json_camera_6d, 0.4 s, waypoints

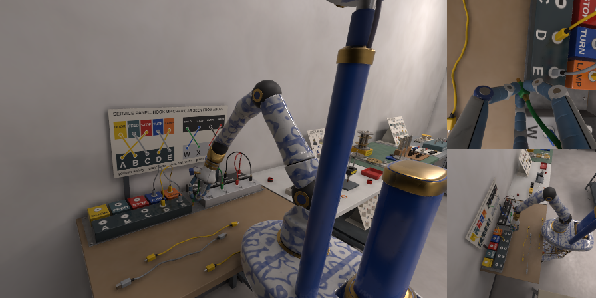R -122 212 1039, -43 90 12, -23 -24 94, 9, tips 0 -10 144, 13 5 146, -12 4 146. Base. Camera 611, 6 -95 -30
{"arm": {"position": [-0.122, 0.212, 1.039], "rotation": [-0.873, -0.374, -0.312, -0.234, -0.240, 0.942], "gripper": 0.009, "thumb": [0.000, -0.010, 0.144], "index": [0.013, 0.005, 0.146], "middle": [-0.012, 0.004, 0.146]}, "base": [0.000, 0.000, 0.000]}

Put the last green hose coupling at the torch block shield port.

{"arm": {"position": [-0.151, 0.149, 1.137], "rotation": [-0.949, -0.196, -0.247, -0.141, -0.436, 0.889], "gripper": 0.000, "thumb": [0.000, -0.005, 0.141], "index": [-0.002, -0.001, 0.138], "middle": [0.003, 0.000, 0.138]}, "base": [0.000, 0.000, 0.000]}
